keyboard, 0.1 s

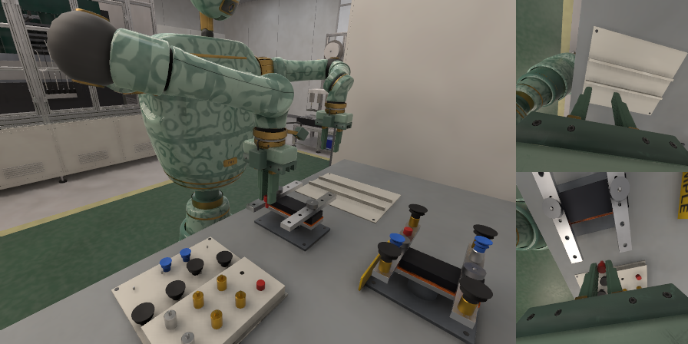R 26 258 488, 0 100 -1, 72 0 -69, 15. L 256 243 831, 0 100 1, 73 0 -69, 37. Base. Camera 393, 1 38 92, 100 -2 0

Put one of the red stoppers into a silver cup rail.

R> d9 r5 w22 x5
